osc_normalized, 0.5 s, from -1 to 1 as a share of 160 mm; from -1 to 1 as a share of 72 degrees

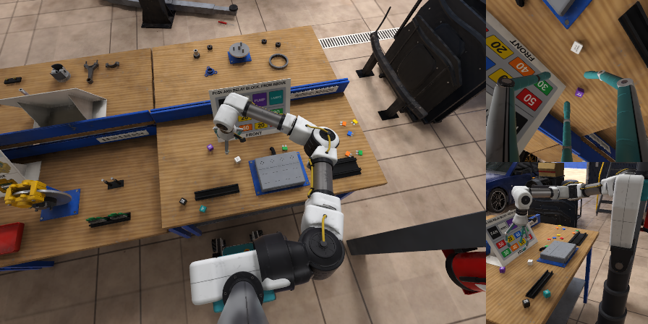R 592 -40 151, 22 0 -98, -29 96 -6, 81, tips 0 -46 200, 41 24 200, -41 24 200. Base. Camera 37 -18 1135, 40 -7 -91, -18 -98 0

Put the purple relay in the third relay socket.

[0.234, 0.444, -0.397, -0.018, 0.010, 0.085, 0.43, 0.000, 0.071, -0.003, -0.069, -0.040, -0.003, 0.069, -0.040, -0.003, 0.000, 0.000, 0.000]
